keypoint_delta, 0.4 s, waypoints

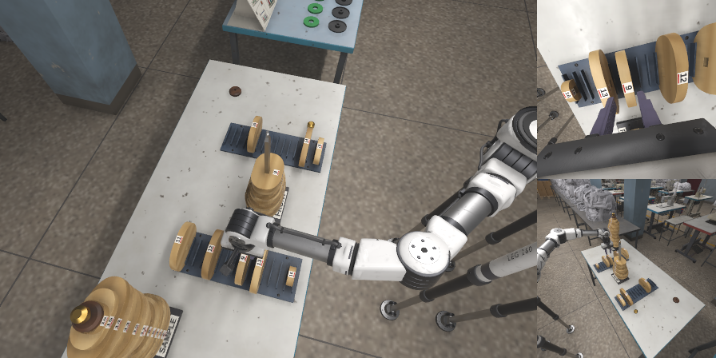R -60 901 256, -4 100 1, -97 -5 24, 36. Base. Camera 1057, 1 88 48, 100 -1 0

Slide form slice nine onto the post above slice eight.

R488558499510497497509502497
